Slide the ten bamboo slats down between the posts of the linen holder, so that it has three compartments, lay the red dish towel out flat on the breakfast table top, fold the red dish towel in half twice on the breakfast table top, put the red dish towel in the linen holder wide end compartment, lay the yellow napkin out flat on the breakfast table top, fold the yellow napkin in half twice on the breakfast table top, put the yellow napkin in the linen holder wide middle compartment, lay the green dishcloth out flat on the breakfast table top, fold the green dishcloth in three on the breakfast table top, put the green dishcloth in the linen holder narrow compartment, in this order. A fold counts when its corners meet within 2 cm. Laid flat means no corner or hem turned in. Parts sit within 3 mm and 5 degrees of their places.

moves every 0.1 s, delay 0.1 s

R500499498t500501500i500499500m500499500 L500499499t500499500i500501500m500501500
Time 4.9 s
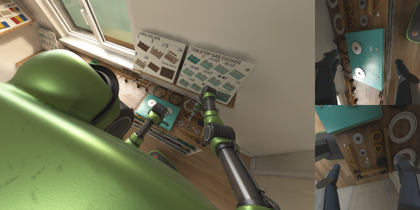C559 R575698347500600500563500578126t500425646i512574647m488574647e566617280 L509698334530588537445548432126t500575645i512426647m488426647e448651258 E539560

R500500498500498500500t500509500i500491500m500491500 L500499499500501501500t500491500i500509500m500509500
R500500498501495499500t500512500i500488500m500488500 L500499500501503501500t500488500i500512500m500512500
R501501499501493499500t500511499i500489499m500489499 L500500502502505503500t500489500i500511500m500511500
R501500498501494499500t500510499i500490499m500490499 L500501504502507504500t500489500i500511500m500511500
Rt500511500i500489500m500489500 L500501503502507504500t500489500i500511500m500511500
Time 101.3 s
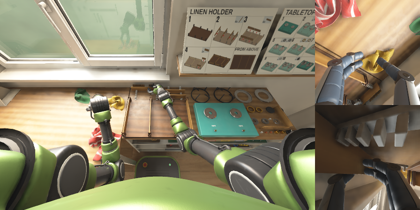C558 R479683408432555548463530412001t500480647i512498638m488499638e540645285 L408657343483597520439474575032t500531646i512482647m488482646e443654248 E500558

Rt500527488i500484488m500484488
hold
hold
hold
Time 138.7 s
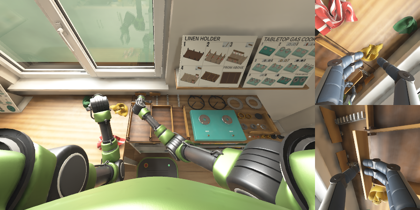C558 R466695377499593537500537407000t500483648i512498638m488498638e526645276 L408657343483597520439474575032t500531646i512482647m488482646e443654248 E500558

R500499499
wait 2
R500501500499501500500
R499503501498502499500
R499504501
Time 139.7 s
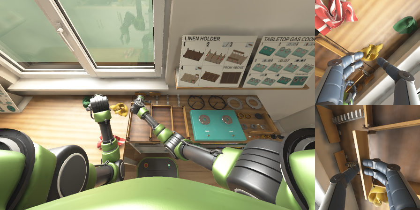C558 R465697377500593536499536407000t500483648i512498638m488498638e524643277 L408657343483597520439474575032t500531646i512482647m488482646e443654248 E500558

R501507500
R501507500
R501507500
hold
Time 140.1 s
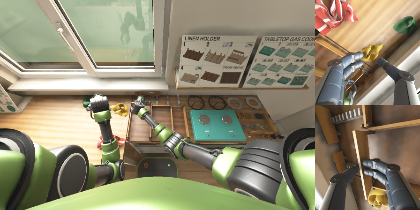C558 R465700377500594535499535407000t500483648i512498638m488498638e524643278 L408657343483597520439474575032t500531646i512482647m488482646e443654248 E500558

hold
hold
hold
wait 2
R502499499
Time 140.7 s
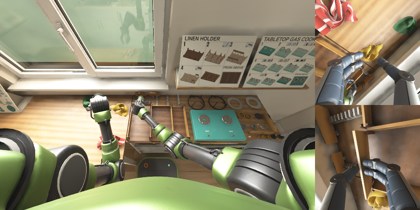C558 R465701378500593536499536407000t500483648i512498638m488498638e524643278 L408657344483597520439474575032t500531646i512482647m488482646e443654248 E500558

hold
hold
hold
R501499500
hold
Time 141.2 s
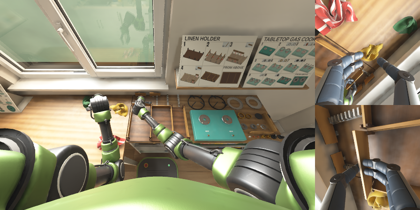C558 R466701377500593535499535407000t500483648i512498638m488498638e524643278 L408657344483597520439474575032t500531646i512482647m488482646e443654248 E500558

hold
R501502499
R501505499
R501510499
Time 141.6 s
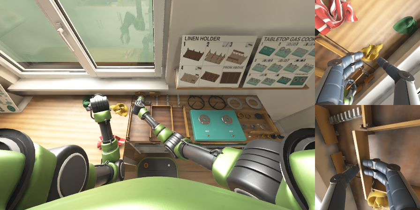C558 R466701378500593535499535407000t500483648i512498638m488498638e524643278 L408657344483597520439474575032t500531646i512482647m488482646e443654248 E500558

R500513500
R500514500
R500515501t500508497i500495497m500495497
R501515501t500513495i500492496m500492496
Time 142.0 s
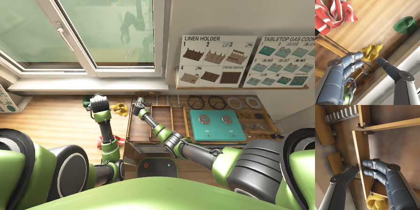C558 R466705378500594535499535406000t500483648i512498638m488498638e523643279 L408657344483597520439474575032t500531646i512482647m488482646e443654248 E500558

R501515501t500518492i500489494m500489494
R501512500t500524489i500486492m500485492
R501509500t500527487i500485491m500485491
Rt500528486i500485490m500484490
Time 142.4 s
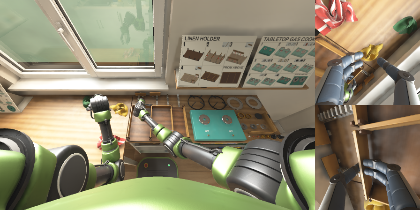C558 R465709378500593536499536407000t500483647i512498638m488499638e522642280 L408657344483597520439474575032t500531646i512482647m488482646e443654249 E500558

R501502500
hold
hold
hold
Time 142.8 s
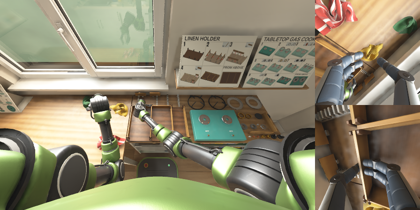C558 R465711378500593536499536407000t500483647i512498638m488498638e522642280 L408657344483597520439474575032t500531646i512482647m488482646e443654248 E500558

Rt500491499i500508506m500508506
Rt500486498i500519508m500519508
Rt500487497i500519508m500519508
Rt500487499i500519506m500519506
Rt500499500i500511502m500511502
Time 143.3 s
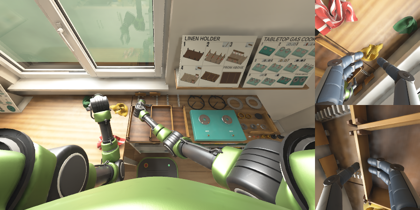C558 R466711378500593536499536407017t500475646i512509644m488509644e522642280 L408657344483597520439474575032t500531646i512482647m488482646e443654248 E500558

Rt500505501i500504500m500504500
Rt500507500i500499499m500499499
Rt500505500
Rt500503500
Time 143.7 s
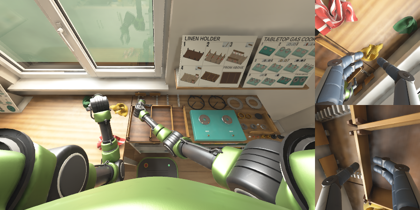C558 R465711378500593536499536407031t500473646i512521647m488521647e522642280 L408657343483597520439474575032t500531646i512482647m488482646e443654248 E500558

Ri500499500m500499500
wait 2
R501492499t500497500i500506500m500506500
R501483499t500489500i500515500m500514500
R501473499t500481500i500522500m500522500
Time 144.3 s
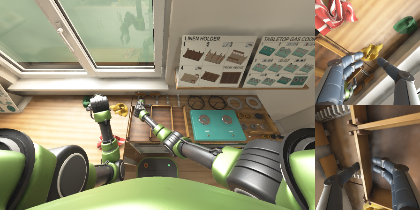C558 R465710378500593536499536407028t500475646i512521646m488521647e522642280 L408657343483597520439474575032t500531646i512482647m488482646e443654248 E500558

R501466499500500501500t500476500i500526500m500526500
R501461499499502507500t500474500i500527500m500527500
R502459500499505514500t500475500i500527500m500525500
R502463501498507520500t500479500i500523500m500521500
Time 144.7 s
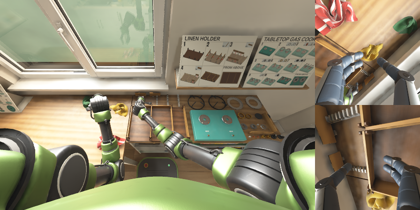C558 R465701377499594535498535406083t500450646i512549647m488549647e524643278 L408657343483597520439474575032t500531646i512482647m488482646e443654248 E500558

R503471502497509523500t500485499i500514499m500515499
R502478502497510525500
R502481503496511526500
R501482503496512528500
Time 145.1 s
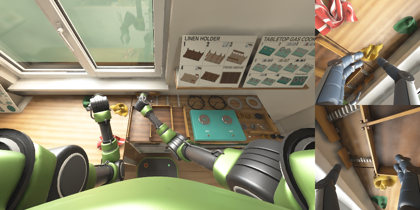C558 R465691378480592534482531406126t500427645i512572647m488571647e528646276 L408657344483597520439474575032t500531646i512482647m488482646e443654248 E500558

R501482503495512531500
R501483502495513533500
R502485502494515536500
R501485502493517539500
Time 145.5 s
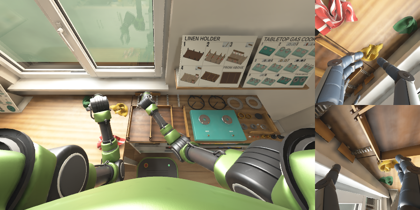C558 R465686379456583533462517409126t500426645i512572646m488572647e533647274 L408657344483597520439474575032t500531646i512482647m488482646e443654248 E500558

R502487502491518541500
R500486503490519544500
R500487504488520546500
R499488504487522549500
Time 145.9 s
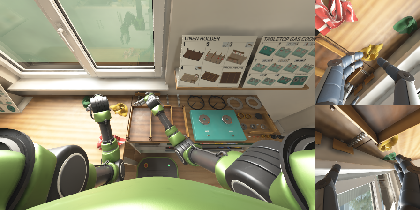C558 R464681380431562538444488418126t500426645i512572646m488572647e538649271 L408657344483597520439474575032t500531646i512482647m488482646e443654248 E500558

R500490504485523550500
R499491504483525552500
R498492504482525553500
R497493505480526553500
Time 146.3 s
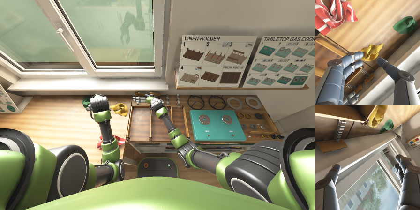C558 R463677382418531548443451434126t500426645i512572646m488572647e541651268 L408657344483597520439474575032t500531646i512482647m488482646e443654248 E500558

R497493505479526554500
R497493505478526553500
R496492504477525553500
R495491504476524552500
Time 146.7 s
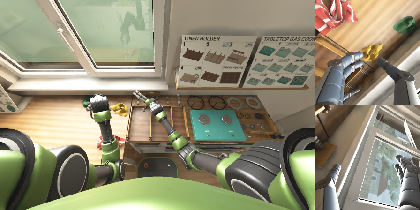C558 R462674385429494570474409466126t500426645i512572646m488572647e542651266 L408657344483597520439474575032t500531646i512482647m488482646e443654248 E500558

R495491504475523551500
R495491505475522549500
R494491505475521547500
R494492506475520544500
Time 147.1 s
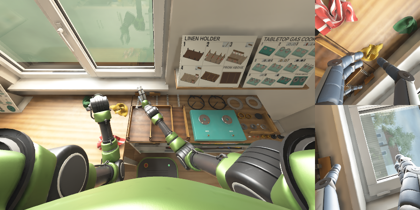C558 R461671387457483589523403493126t500426645i512572646m488572647e539651266 L408657344483597520439474575032t500531646i512482647m488482646e443654248 E500558

R494492506475519541500
R494492507476517539500
R494491507477515536500
R494492507479514534500
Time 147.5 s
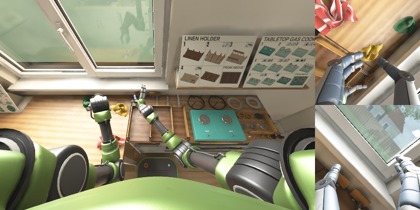C558 R459669389483495598564424507126t500426645i512572646m488572647e535649269 L408657344483597520439474575032t500531646i512482647m488482646e443654248 E500558

R494492508480513531500
R495494508482511528500
R495495509483510526500
R495496509484509524500
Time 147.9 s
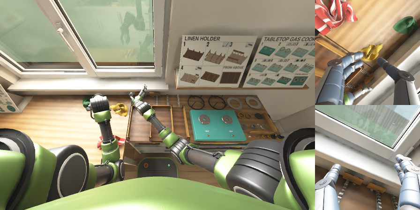C558 R457667392496514599588453510126t500426645i512572646m488572647e531647272 L408657344483597520439474575032t500531646i512482647m488482646e443654248 E500558

R495495509484509523500
R495496509485508521500
R496496508486507519500
R497498506491505514500
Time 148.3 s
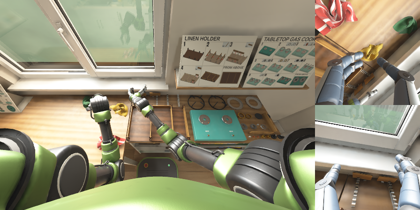C558 R456666395500531595598479507126t500426645i512572646m488572647e528645276 L408657344483597520439474575032t500531646i512482647m488482646e443654248 E500558

R499498503495503508500
hold
hold
hold
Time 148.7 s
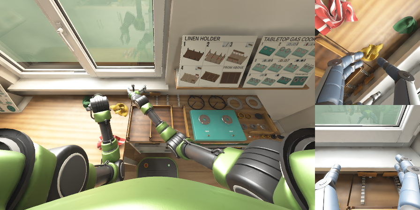C558 R455666397500539592600491504126t500426645i512572646m488572647e527644279 L408657343483597520439474575032t500531646i512482647m488482646e443654248 E500558

hold
R501501499 L501501499
R501506499e500506501 L501505499e500506501
R501513499e500513501 L501513499e500514501
R501521499e500522501 L501521499e500522501
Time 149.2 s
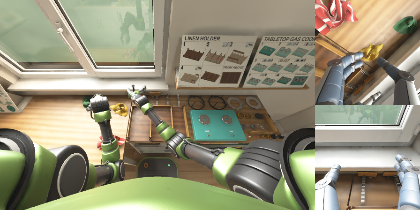C558 R455666397500539592600491504126t500426645i512572646m488572647e527644279 L408657343483597520439474575032t500531646i512482647m488482646e443654248 E500558

R501528499e500526501 L501529499e500527499
R501534499e500528501 L501534499e501529497
R501533499e500529501 L501533499e500529498
R501530499e500529501 L501530499e500529500
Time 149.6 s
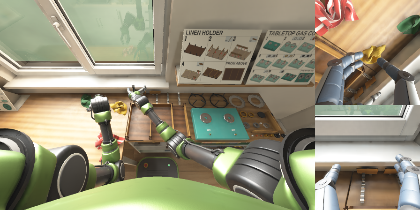C558 R455668397500539592600491504126t500426645i512572646m488572647e527643279 L408659343484597520439474575032t500531646i512482647m488482646e443653247 E500558

R501528499e500529501 L501527499e500529501
R501527499e500529501 L501527499e500529502
R501528499e500529501 L501528499e500529501
R501529499e500529501 L501529499e500529501
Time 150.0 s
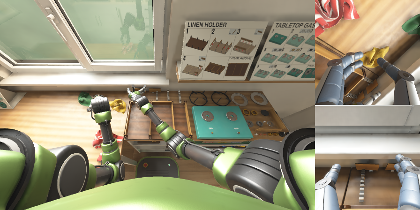C558 R455668397500539592600491504126t500426645i512572646m488572647e527643279 L408659343483597520439474575032t500531646i512482647m488482646e443653247 E500558

R501528499e500529501 L501528499e500529501
R501528499e500529501 L501528499e500529501
R501527499e500529501 L501527499e500529502
R501524499e500529501 L501524499e499529503
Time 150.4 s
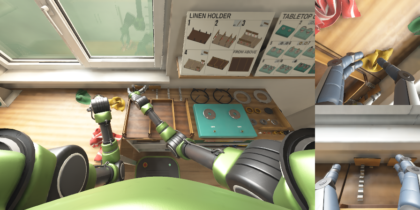C558 R455668397500539592600491504126t500426645i512572646m488572647e527643279 L408659343483597520439474575032t500531646i512482647m488482646e443653247 E500558

R500518499e500526501 L501518499e499526505
R500510499 L501510499
hold
L501501499
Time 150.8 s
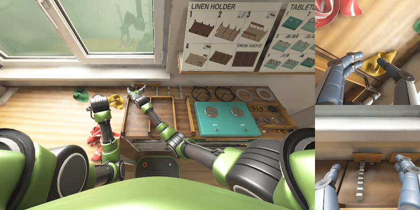C558 R455666397500539592600491504126t500426645i512572646m488572647e527644279 L408657343483597520439474575032t500531646i512482647m488482646e443654248 E500558

hold
hold
R502502503
R502504508
R501507516
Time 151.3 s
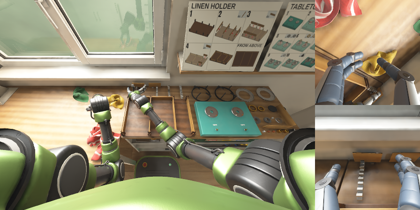C558 R455666397500539592600491504126t500426645i512572646m488572647e527644279 L408657344483597520439474575032t500531646i512482647m488482646e443654248 E500558

R500509522500501500500
R500511527
R499512529
R499513530500501500500
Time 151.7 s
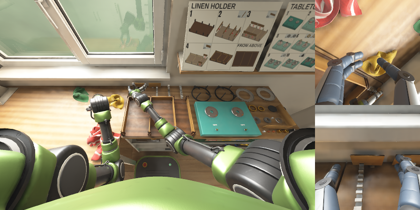C558 R455670404501539592600491503126t500426645i512572646m488572647e525641284 L408657343483597520439474575032t500531646i512482647m488482646e443654248 E500558

R499512529
R500510525
R501507519
R501504511
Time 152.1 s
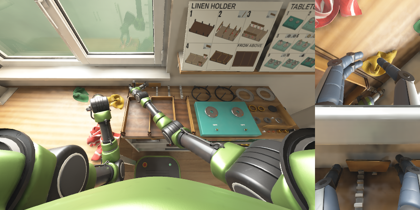C558 R454674414502539592600491502126t500426645i512572646m488572647e521635292 L408657343483597520439474575032t500531646i512482647m488482646e443654248 E500558

hold
R501499501
hold
hold
R501499499
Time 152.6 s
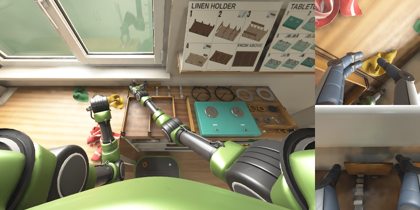C558 R454674416502539592600491502126t500426645i512572646m488572647e519632295 L408657343483597520439474575032t500531646i512482647m488482646e443654248 E500558

R501499499500501500500
R502499501
R503499502500502501500
R504499502
R503499501
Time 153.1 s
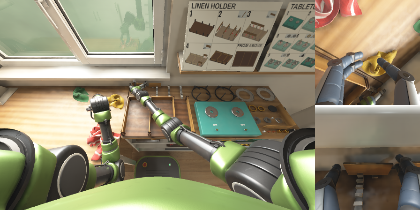C558 R454675416503539592600491501126t500426645i512572646m488572647e519632296 L408657343483597520439474575032t500531646i512482647m488482646e443654248 E500558

R502499500500501500500
hold
hold
hold
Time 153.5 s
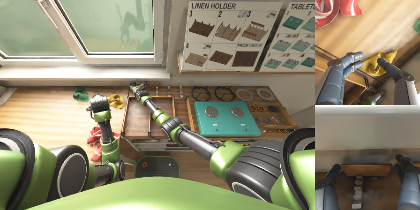C558 R455675417504539592600492500126t500426645i512572646m488572647e519631296 L408657343483597520439474575032t500531646i512482647m488482646e443654248 E500558

hold
Rt500509500i500491500m500492500
Rt500512500i500488500m500488500
Rt500512500i500489500m500489500
Rt500503500i500498500m500498500
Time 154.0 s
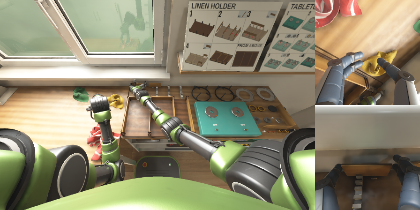C558 R455675417504539592600492500113t500434646i512564647m488564647e519631296 L408657343483597520439474575032t500531646i512482647m488482646e443654248 E500558

Rt500507502i500496501m500495501
Rt500512502i500492501m500489502
Rt500513502i500491502m500488502
Rt500513501i500492501m500485502
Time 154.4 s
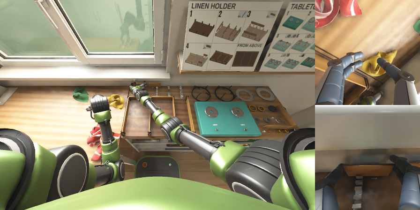C558 R455675417504539592600492500104t500439646i512557647m488563647e519631296 L408657343483597520439474575032t500531646i512482647m488482646e443654248 E500558

Ri500494500m500483502
Rm500482502
Rt500510501m500485502
Rt500507501i500502500m500487502
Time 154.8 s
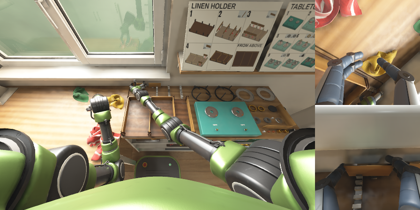C558 R455675417504539592600492500098t500442646i512549648m488564646e519631296 L408657343483597520439474575032t500531646i512482647m488482646e443654248 E500558

Rt500504501i500504500m500489502
Rt500502500i500506499m500490501
R501498499m500491501
R501498498t500506501i500501500m500487502
Rt500508501i500499500
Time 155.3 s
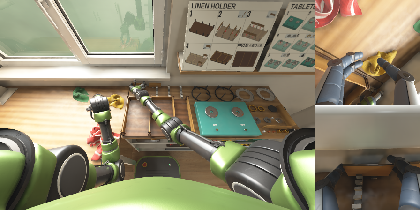C558 R455675417504539592600492500102t500439646i512554647m488563646e519631296 L408657343483597520439474575032t500531646i512482647m488482646e443654248 E500558

Ri500498500
hold
Rt500507501m500490502
Rt500505500i500501500
R501498499t500503500i500503500m500492501
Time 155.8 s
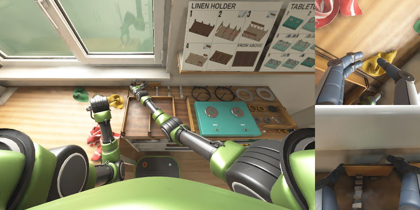C558 R455675417504539592600492500101t500440646i512552647m488563646e519631296 L408657343483597520439474575032t500531646i512482647m488482646e443654248 E500558

R501496499501500500500
R501493498502500500500t500502501i500503500m500493501
R501491497503500500500i500503500m500494501
R501488497505500500500
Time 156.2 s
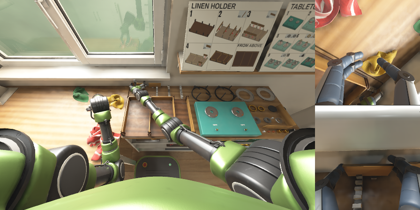C558 R455674417504538592600491499103t500439645i512555647m488563646e519632296 L408657343483597520439474575032t500531646i512482647m488482646e443654248 E500558

R502487498507500500500t500507501i500498500m500491502
R502488497508500500500t500511501i500495500m500488502
R502490494507500500500t500514501i500492500m500485502
R501493489t500512502m500486502
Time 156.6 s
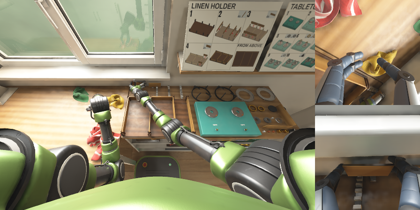C558 R455670416504533594600491499102t500439645i512554647m488563646e520633294 L408657343483597520439474575032t500531646i512482647m488482646e443654248 E500558

R500494481501500500500t500507501i500499500m500488502
R500495474499500500500t500504501i500504500m500490502
R501492468497500501500t500503501i500505500m500491502
R504489464495500500500t500502501i500505500
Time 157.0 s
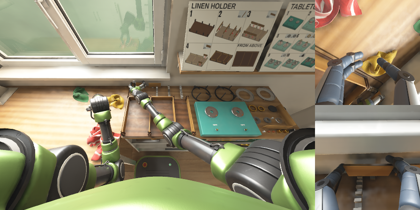C558 R455668412504530595600491499100t500440645i512551647m488564646e522637289 L408657343483597520439474575032t500531646i512482647m488482646e443654248 E500558

R508482463494500500500t500502500m500493501
R510477463494500500500t500505501i500501500m500490502
R512475467495501500500t500509501i500497500m500488501
R513477472496501500500t500512501i500495500m500486501
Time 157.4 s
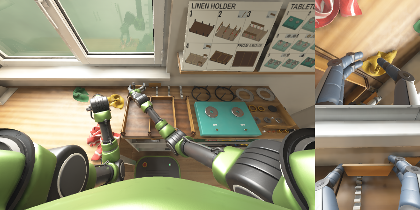C558 R457664401503535593600492500103t500438645i512555647m488562646e526643281 L408657343483597520439474575032t500531646i512482647m488482646e443654248 E500558

R511483481
Rt500508501i500499500m500489502
Rt500504501i500502500m500490502
Rt500503501i500504500m500491502
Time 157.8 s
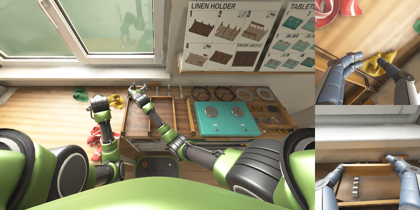C558 R460659394504539592600491500099t500441645i512551647m488564646e530646276 L408657344483597520439474575032t500531646i512482647m488482646e443654248 E500558

Rt500502501i500504500m500492502
Ri500504499m500493501
R505498498i500501500m500491502
R513498498t500508501i500498500m500489502
